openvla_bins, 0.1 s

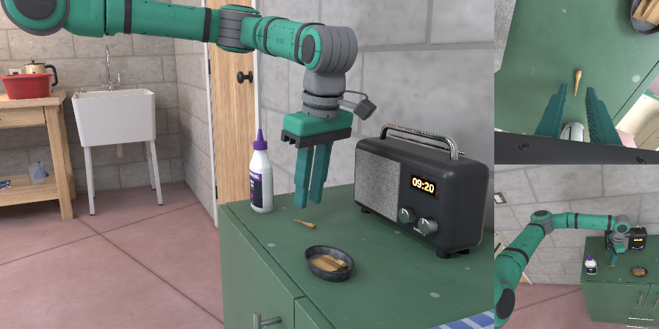R 115 63 786, -7 92 39, -81 18 -56, 28. Camera 1129, -3 -96 -26

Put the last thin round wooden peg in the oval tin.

127 131 130 128 128 128 55
